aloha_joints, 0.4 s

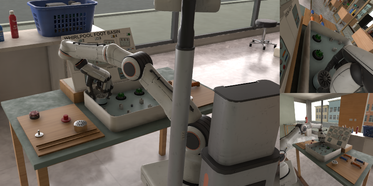R joints -30 50 48 -84 144 77, 649 219 52, -1 -3 -100, -30 -95 3, 32, tips 21 30 177, 22 102 178, 9 64 89, -15 61 79, -31 59 73. Torso joints 347. Base. Camera -795 582 754, 84 -34 -42, -36 -93 2
[-0.532, 0.873, 0.833, -1.462, 2.515, 1.353, 0.24, 0.021, 0.030, 0.177, 0.022, 0.102, 0.178, 0.009, 0.064, 0.089, -0.015, 0.061, 0.079, -0.031, 0.059, 0.073, 0.347, 0.000, 0.000, 0.000]

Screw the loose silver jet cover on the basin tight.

[-0.575, 0.664, 1.152, -1.284, 2.035, 1.401, 0.27, 0.021, 0.027, 0.177, 0.022, 0.105, 0.178, 0.009, 0.064, 0.088, -0.014, 0.060, 0.079, -0.030, 0.059, 0.073, 0.347, 0.000, 0.000, 0.000]
